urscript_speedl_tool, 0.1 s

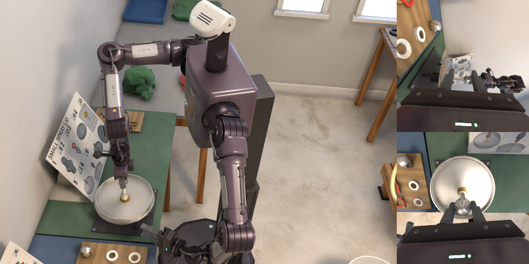R -226 1282 1041, 0 100 1, -4 -1 100, 38. L -126 1315 840, -89 0 46, 0 -100 0, 41. Base. Camera 1476, 4 69 72, 100 -5 0

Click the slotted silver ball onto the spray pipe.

speedl(in_tool([0.000, 0.005, 0.005, 0.03, -0.01, 0.00]), a=5) # right
rq_move(122) # right
speedl(in_tool([0.000, 0.000, 0.000, 0.00, 0.00, 0.00]), a=5) # left
rq_move(160) # left
set_base([0.000, 0.000, 0.00])
